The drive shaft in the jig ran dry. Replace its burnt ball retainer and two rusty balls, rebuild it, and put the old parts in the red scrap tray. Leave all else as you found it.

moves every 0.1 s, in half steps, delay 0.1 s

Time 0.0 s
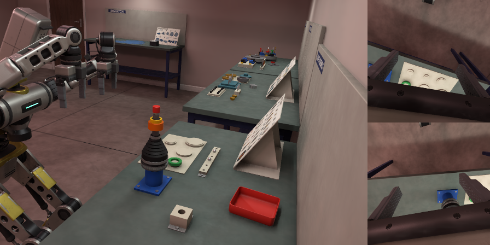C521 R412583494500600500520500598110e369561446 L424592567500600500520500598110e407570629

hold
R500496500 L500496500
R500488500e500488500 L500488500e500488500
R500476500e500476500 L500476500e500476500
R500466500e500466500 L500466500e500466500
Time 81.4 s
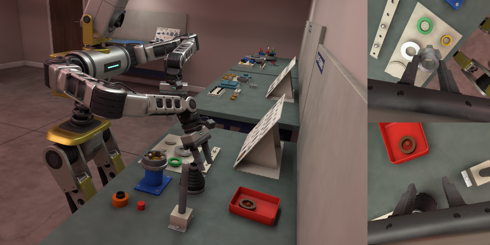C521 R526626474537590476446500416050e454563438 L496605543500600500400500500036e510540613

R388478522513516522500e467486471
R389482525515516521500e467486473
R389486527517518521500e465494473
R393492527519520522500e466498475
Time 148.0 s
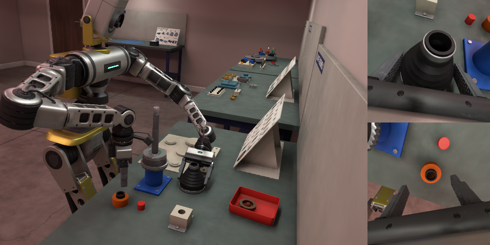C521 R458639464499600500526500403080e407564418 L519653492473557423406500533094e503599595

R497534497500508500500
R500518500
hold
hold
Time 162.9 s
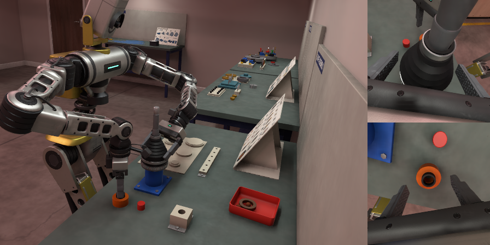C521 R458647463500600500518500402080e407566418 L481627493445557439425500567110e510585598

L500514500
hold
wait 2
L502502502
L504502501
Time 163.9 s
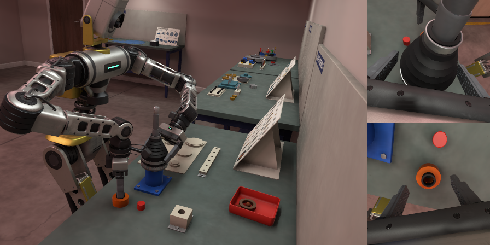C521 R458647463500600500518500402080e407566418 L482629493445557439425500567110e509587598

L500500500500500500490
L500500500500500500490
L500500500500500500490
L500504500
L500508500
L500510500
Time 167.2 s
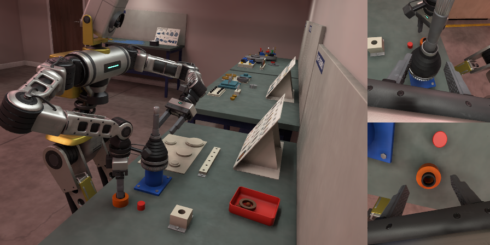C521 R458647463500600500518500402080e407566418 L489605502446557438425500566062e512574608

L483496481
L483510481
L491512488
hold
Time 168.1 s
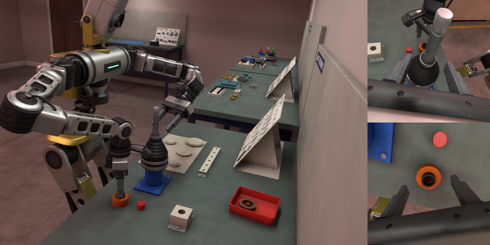C521 R458647463500600500518500402080e407566418 L486603498446557438425500566062e513573604

L480522476
L483520479
L489512488
hold
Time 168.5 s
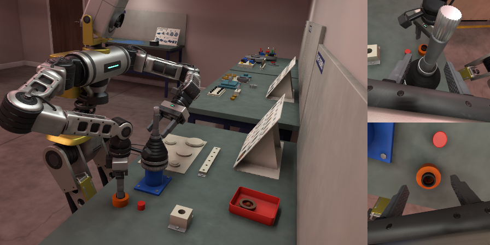C521 R458647463500600500518500402080e407566418 L482608493445557439425500566062e513575599

hold
L502500502500500500460
L502500502500500500460
L500500500500500500460
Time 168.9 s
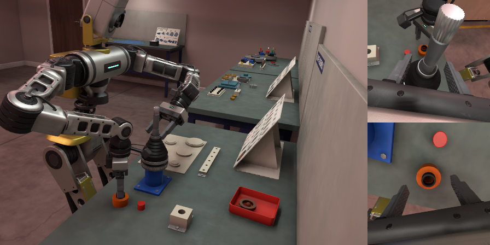C521 R458647463500600500518500402080e407566418 L481608493445557439425500566062e513576599

L500500500500500500464
hold
L500504500
L500508500
L500510500
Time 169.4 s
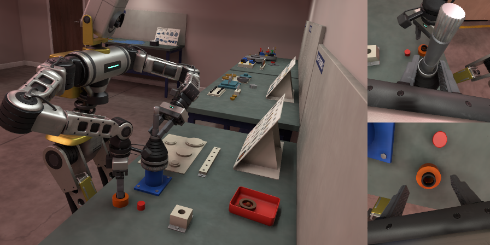C521 R458647463500600500518500402080e407566418 L482608493445557439425500566036e512576599

L500512500
hold
hold
hold
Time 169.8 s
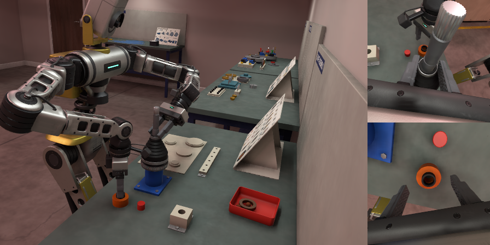C521 R457647463500600500518500402080e407566418 L482608493445556438425500566036e512576599

R500518500 L500508500
R500536500 L500506500503500497515
R500540500 L500504500502500498513
R502536500
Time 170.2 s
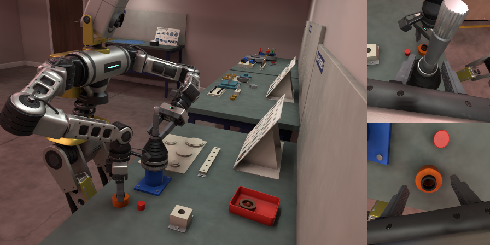C521 R457652463500600500518500402080e408568418 L482609493446557439425500566051e512576599

R500532502
R500528500500500500460 L503496503
R500516500500500500460 L514484515e503484514
R500504500500500500460 L523474530502500500517
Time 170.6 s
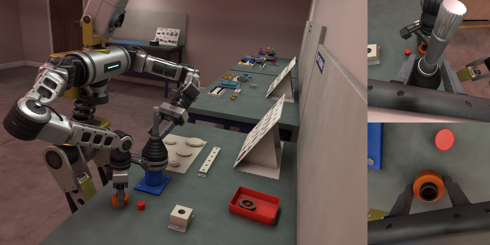C521 R458658463500600500518500402053e411571419 L482608494446557439425500566049e512576599

R500502500500500500490 L527480537509496494500
R500502500500500500490 L523490538517492486500
R500502500500500500490 L512506542522488481500
L503522549526488480500
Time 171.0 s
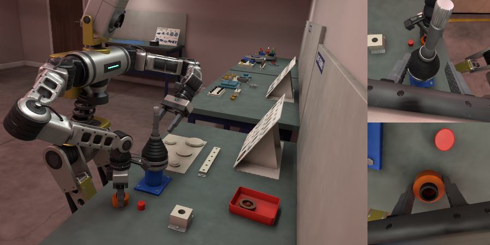C521 R458658463500600500518500402053e411571419 L487605502453566442422500563066e513569605

L496536556527488482500
L491544559527486482500
L486552565529486481500
L480558566529488483500
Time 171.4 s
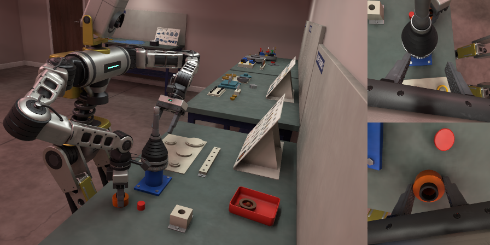C521 R458658463500600500518500402053e411571419 L486613514469582452416501555066e513560611

L478564567529488485500
L478566565529486485500e502486489
L479566560529486485500
L480566556531488485500
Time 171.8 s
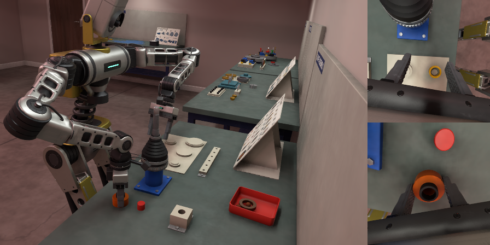C521 R458658463500600500518500402053e411570419 L482627528484594469411500546066e513556612

L481564552532488487500
L483558543530488487500
L491550531528488487500
L496542519524490490500
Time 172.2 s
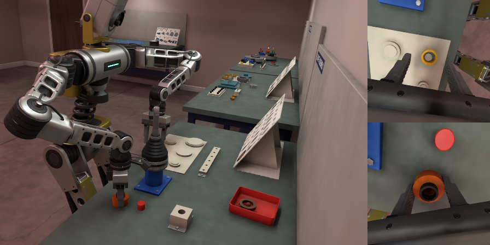C521 R458658463500600500518500402053e411570419 L478640539496599490407500538066e514559604

L498536511515494494500e502512463
L499532504508496498500
L500518500
hold
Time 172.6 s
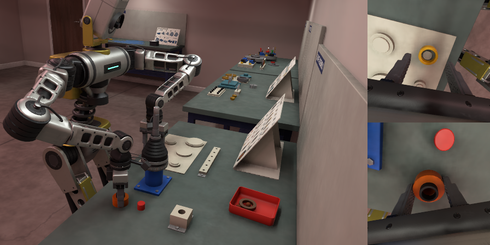C521 R458658463500600500518500402053e410571419 L478648541500600500406500533066e514563595

hold
hold
R500488500
R500472500
R500462500
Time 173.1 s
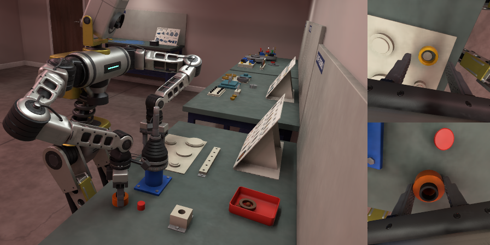C521 R458657463499600500518500402053e410571419 L478648541500600500406500534066e514563595

R500464500e493480497
R500476500
hold
hold
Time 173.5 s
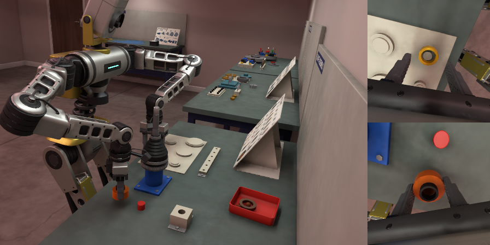C521 R457651463500600500518500402053e408568418 L478648541500600500406500534066e514563595

hold
R505472503500498500500
R512442506500494500500
R516416509500492500500
R517402512500490500500
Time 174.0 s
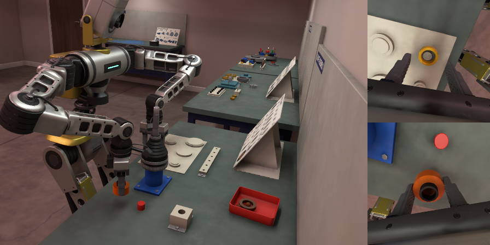C521 R459645463500600500520500402053e408566418 L478648541500600500406500534066e514563595

R520396514500490500500
R520396516500490500500
R521398518500488500500e527462502 Le502500500
R523398521500488500500e537458508
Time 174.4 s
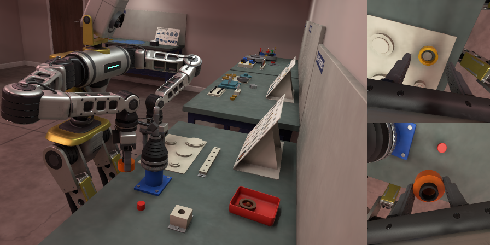C521 R463623466500600500527500404053e410560418 L478648541500600500406500534066e514563595

R527398527500488500500e541462507
R528400531500486500500e548456514
R528404535500486500500
R532406540500486500500
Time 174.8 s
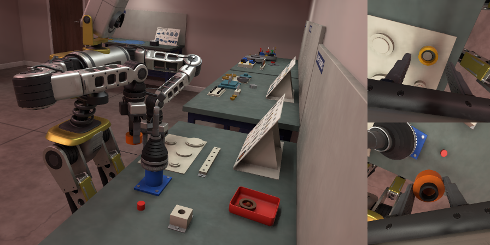C521 R468601472500600500537500407053e418551420 L478648541500600500406500534066e514563595

R533410546500484500500
R534416552500482500500
R537428561500480500500
R538442565500478500500
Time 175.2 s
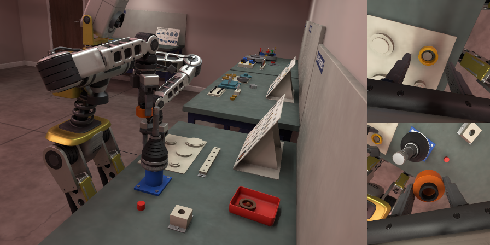C521 R475581481500600500548500412053e432541426 L478648541500600500406500534066e514563595

R533472556500476500500
R524502542500476500500e534492525
R513526522502484500500e517504511
R506530507
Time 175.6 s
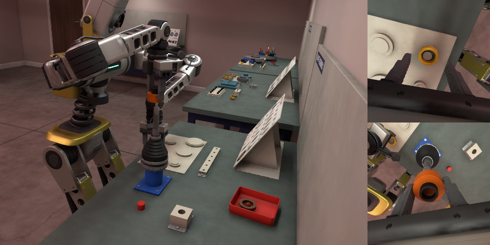C521 R482575494499600499562500422053e444536435 L478648541500600500406500534066e514563595

R500520500
hold
hold
hold
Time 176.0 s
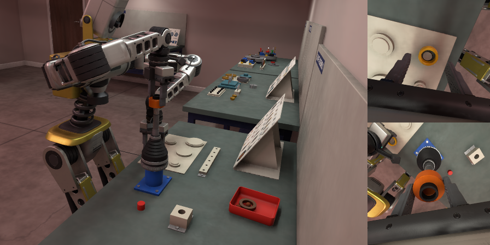C521 R483579494500600500564500423053e445537434 L478648541500600500406500534066e514563595

R500500498
R500504498
R500510500
R500514500
R500514500
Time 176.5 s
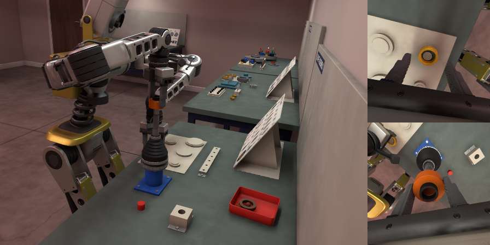C521 R483581494500600500564500423053e445538434 L478648541500600500406500534066e514563595

R500514500
R500508500
hold
hold
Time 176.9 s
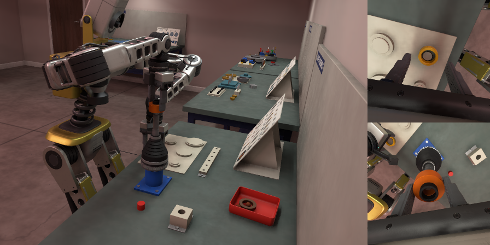C521 R483584494500600500564500423053e445540434 L478648541500600500406500534066e514563595

R500520500
R500544500
R500560500
R500562500
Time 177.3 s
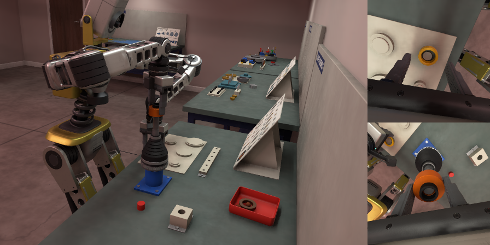C521 R483588494500600500564500423053e445542433 L478648541500600500406500534066e514563595

R500550500
R500536500
R500526500
R500522500
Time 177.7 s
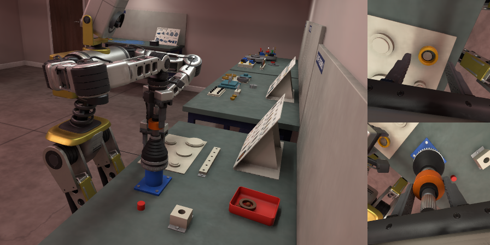C521 R483600494500600500564500423053e446548432 L478648541500600500406500534066e514563595

R500520500
hold
hold
hold
R500510498 L504516499
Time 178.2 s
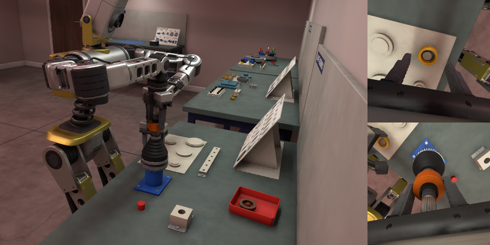C521 R483600494500600500564500423053e446548432 L477648541500600500406500534066e514563595

R500504498500498500515 L506532501
R500502500498498500513 L504536501
R500502500 L500530500500500500460
L500518500500500500460
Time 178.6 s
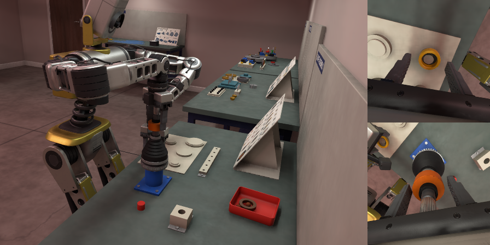C521 R483601494500600500565500424067e446548432 L478654541500600500406500534066e514566595

R500494500 L500506500500500500460
R500474500 L502502500500500500490
R498454498500502500484 L500500502500500500490
R486456493502506500500 L500502502500500500490
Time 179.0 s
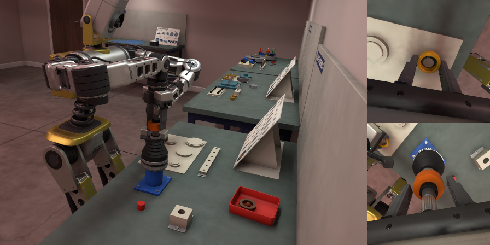C521 R483598494500600499565499424066e446547433 L478656541500600500406500534041e514568594

R473466482500512500500e469480482
R454502461500516500500e447498467
R448536442500516500500
R454564435500516502500
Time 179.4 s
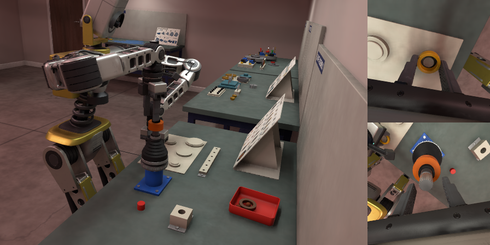C521 R477593490500600500558500419050e439544429 L478656541500600500406500534041e514568594

R469578435500514502500
R484586440500512500500
R497590441500510500500 L500500500500500500500
R505592441498510500500
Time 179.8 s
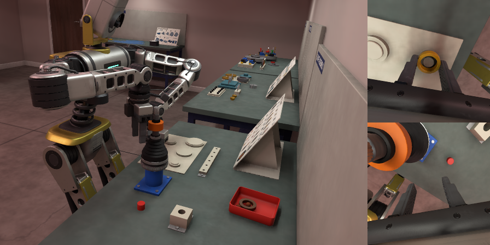C521 R470609476500600500549500413050e423554421 L478656541500600500406500534041e514568594

R510592444498510500500
R515594449500510500500e483526496
R520596452500510498500e491524498
R521590458500512498500e502526502
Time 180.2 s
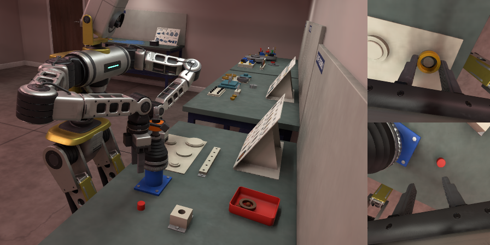C521 R472629464499600500543501410050e417561419 L478656541500600500406500534041e514568594

R520582469500512500500
R514564482500508500500
R505546495500504498500
R500524500
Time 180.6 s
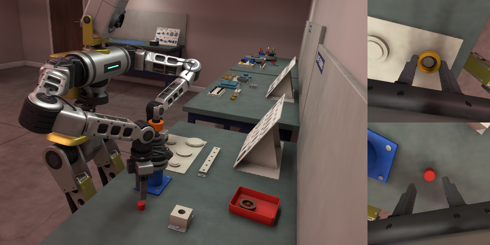C521 R475647457499600500535501407050e419567420 L478656541500600500406500534041e514568594

hold
hold
hold
L500486500
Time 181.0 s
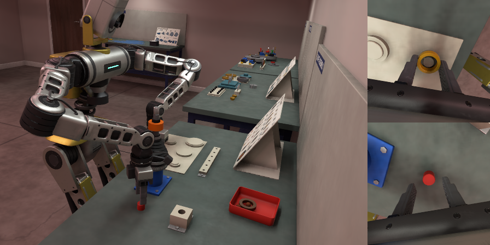C521 R475650457500600500535500406050e419568420 L478656541500600500406500534041e514568594

L500470500
L500464500
L500468498
L500482500
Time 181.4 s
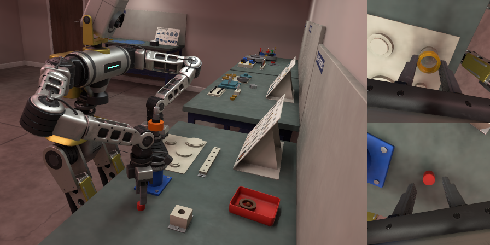C521 R475650457500600500535500406050e419568420 L478650541500600500406500534041e514565595

L500494500
hold
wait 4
L500502500
hold
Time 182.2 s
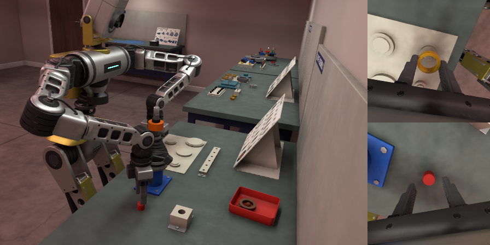C521 R475650457500600500535500406050e419568420 L478648541500600500406500534041e514563596

hold
hold
L500472492500504500500
L502442483500506500500
L502418473500508500500
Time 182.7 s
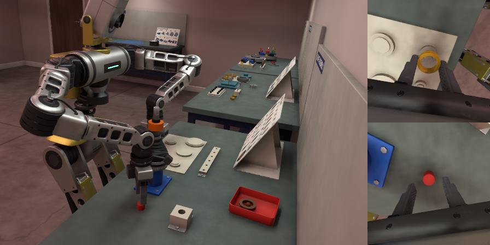C521 R475650457500600500535500406050e419568420 L478646540500600500406500535041e514562596

L503406467500510500500
L504400464500512500500e494436485
L504400462500512500500e492438483
L503402460500512500500e490444482
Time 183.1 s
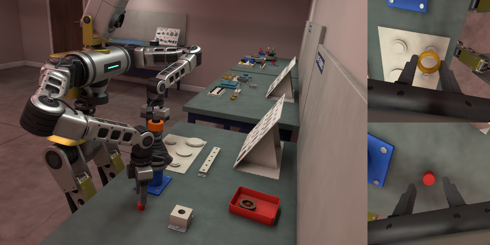C521 R475650457500600500535500406050e419568420 L479627534500600500409500541041e514550593

L505404460502512500500
L506404455502512500500
L507406451500514500500
L508408445500514500500
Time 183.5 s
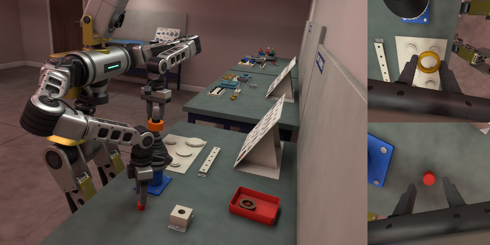C521 R475650457500600500535500406050e419568420 L480605525500600500413500550041e511539588

L509410442500516500500
L510416434500518500500
L510426428500520500500
L509442422500522500500
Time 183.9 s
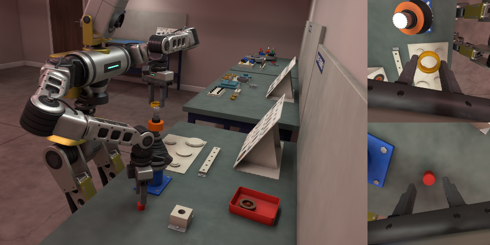C521 R475650457500600500535500406050e419568420 L481585512500600500420500560041e507531579

L507464424498524500500
L504496444498524498500
L503524467498520498500
L503542485
